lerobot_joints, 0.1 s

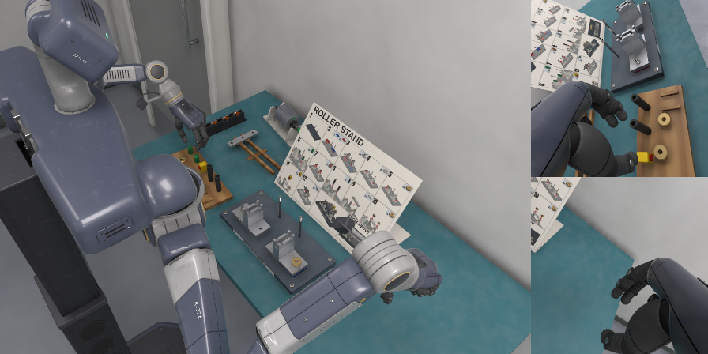R joints 102 75 -57 96 84 -87 -12, 364 -519 367, -1 0 -100, 100 0 -1, 41, tips 15 19 124, 23 74 126, 6 75 125, -10 40 66, -22 39 60. L joints 88 72 -103 102 103 -61 -64, 376 279 163, 1 -1 -100, -35 94 -1, 40, tips 15 -20 124, 24 -75 125, 6 -74 125, -10 -40 66, -21 -39 60. Torso joints 736. Base. Camera -109 -733 1130, 42 56 -71, 79 -61 0
{"right_j1.pos": 101.9, "right_j2.pos": 75.0, "right_j3.pos": -57.3, "right_j4.pos": 95.7, "right_j5.pos": 84.4, "right_j6.pos": -87.2, "right_j7.pos": -12.4, "right_grip.pos": 42, "right_thumb_x.pos": 15.0, "right_thumb_y.pos": 18.8, "right_thumb_z.pos": 124.2, "right_index_x.pos": 23.2, "right_index_y.pos": 74.2, "right_index_z.pos": 125.9, "right_middle_x.pos": 5.8, "right_middle_y.pos": 74.6, "right_middle_z.pos": 125.4, "right_ring_x.pos": -9.8, "right_ring_y.pos": 40.4, "right_ring_z.pos": 65.9, "right_little_x.pos": -21.7, "right_little_y.pos": 39.3, "right_little_z.pos": 59.5, "left_j1.pos": 88.5, "left_j2.pos": 71.8, "left_j3.pos": -103.2, "left_j4.pos": 101.7, "left_j5.pos": 102.9, "left_j6.pos": -60.9, "left_j7.pos": -64.3, "left_grip.pos": 41, "left_thumb_x.pos": 14.9, "left_thumb_y.pos": -19.7, "left_thumb_z.pos": 124.1, "left_index_x.pos": 23.6, "left_index_y.pos": -74.5, "left_index_z.pos": 125.1, "left_middle_x.pos": 6.0, "left_middle_y.pos": -74.3, "left_middle_z.pos": 125.1, "left_ring_x.pos": -10.1, "left_ring_y.pos": -40.5, "left_ring_z.pos": 66.3, "left_little_x.pos": -21.5, "left_little_y.pos": -39.0, "left_little_z.pos": 59.8, "t1.pos": 735.6, "forward.pos": 0.0, "left.pos": 0.0, "turn_left.pos": 0.0}

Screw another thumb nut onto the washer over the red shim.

{"right_j1.pos": 101.9, "right_j2.pos": 75.1, "right_j3.pos": -57.2, "right_j4.pos": 95.6, "right_j5.pos": 84.4, "right_j6.pos": -87.2, "right_j7.pos": -12.3, "right_grip.pos": 42, "right_thumb_x.pos": 15.0, "right_thumb_y.pos": 19.2, "right_thumb_z.pos": 124.9, "right_index_x.pos": 23.5, "right_index_y.pos": 74.7, "right_index_z.pos": 125.9, "right_middle_x.pos": 5.8, "right_middle_y.pos": 75.0, "right_middle_z.pos": 125.4, "right_ring_x.pos": -9.8, "right_ring_y.pos": 40.4, "right_ring_z.pos": 65.9, "right_little_x.pos": -21.5, "right_little_y.pos": 39.3, "right_little_z.pos": 59.6, "left_j1.pos": 89.9, "left_j2.pos": 71.0, "left_j3.pos": -101.9, "left_j4.pos": 92.9, "left_j5.pos": 106.8, "left_j6.pos": -67.3, "left_j7.pos": -76.7, "left_grip.pos": 41, "left_thumb_x.pos": 15.0, "left_thumb_y.pos": -19.6, "left_thumb_z.pos": 124.1, "left_index_x.pos": 23.6, "left_index_y.pos": -74.6, "left_index_z.pos": 125.1, "left_middle_x.pos": 6.0, "left_middle_y.pos": -73.8, "left_middle_z.pos": 125.2, "left_ring_x.pos": -10.1, "left_ring_y.pos": -40.5, "left_ring_z.pos": 66.3, "left_little_x.pos": -21.3, "left_little_y.pos": -39.0, "left_little_z.pos": 59.9, "t1.pos": 734.9, "forward.pos": -0.1, "left.pos": 0.2, "turn_left.pos": 0.0}
